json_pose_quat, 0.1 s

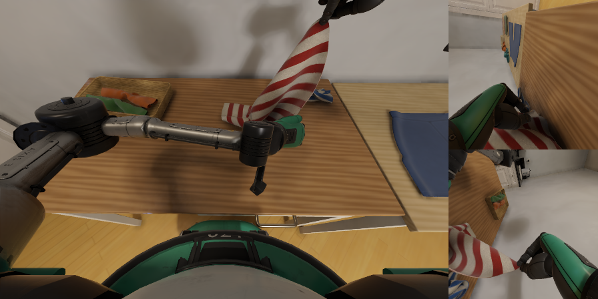R 502 -200 1165, 71 3 -70, 15 97 20, 0, tips 8 43 124, 18 45 123, 6 44 64, -10 43 56, -22 42 51. L 398 -158 929, 74 -1 -67, 2 100 1, 0, tips 14 -37 126, 17 -51 125, 7 -45 63, -10 -43 56, -22 -41 51. Base. Head 0 52. Camera 125 0 1284, 52 0 -86, 0 -100 0
{"right": {"position": [0.502, -0.200, 1.165], "rotation": [0.380, 0.110, 0.916, 0.063], "gripper": 0.000, "thumb": [0.008, 0.043, 0.124], "index": [0.018, 0.045, 0.123], "middle": [0.006, 0.044, 0.064], "ring": [-0.010, 0.043, 0.056], "little": [-0.022, 0.042, 0.051]}, "left": {"position": [0.398, -0.158, 0.929], "rotation": [0.405, 0.012, 0.914, 0.002], "gripper": 0.000, "thumb": [0.014, -0.037, 0.126], "index": [0.017, -0.051, 0.125], "middle": [0.007, -0.045, 0.063], "ring": [-0.010, -0.043, 0.056], "little": [-0.022, -0.041, 0.051]}, "base": [0.000, 0.000, 0.000], "head": [-0.001, 0.906]}

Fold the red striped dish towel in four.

{"right": {"position": [0.501, -0.199, 1.165], "rotation": [0.378, 0.101, 0.918, 0.059], "thumb": [0.015, 0.051, 0.122], "index": [0.018, 0.039, 0.122], "ring": [-0.011, 0.043, 0.056], "little": [-0.021, 0.042, 0.052]}, "left": {"position": [0.393, -0.129, 0.937], "rotation": [0.397, 0.006, 0.918, 0.000], "thumb": [0.017, -0.061, 0.117], "index": [0.021, -0.032, 0.118], "middle": [0.007, -0.044, 0.063], "little": [-0.021, -0.041, 0.051]}, "head": [0.000, 0.905]}
